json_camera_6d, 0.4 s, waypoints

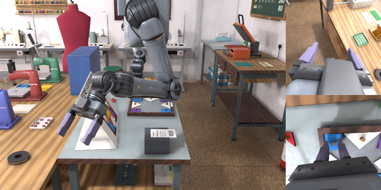R -37 4 1747, -1 88 48, 99 -4 10, 30. L -212 126 806, -40 83 -39, -85 -18 49, 94. Base. Camera 1489, 0 -94 -34
{"right": {"position": [-0.037, 0.004, 1.747], "rotation": [-0.104, -0.477, 0.873, 0.995, -0.038, 0.097], "gripper": 0.030}, "left": {"position": [-0.212, 0.126, 0.806], "rotation": [-0.336, -0.531, -0.778, -0.855, -0.176, 0.489], "gripper": 0.094}, "base": [0.000, 0.000, 0.000]}

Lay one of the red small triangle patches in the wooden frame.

{"right": {"position": [-0.080, -0.015, 1.746], "rotation": [-0.105, -0.442, 0.891, 0.994, -0.042, 0.097], "gripper": 0.030}, "left": {"position": [-0.211, 0.126, 0.806], "rotation": [-0.336, -0.530, -0.778, -0.855, -0.176, 0.489], "gripper": 0.094}, "base": [0.000, 0.000, 0.000]}
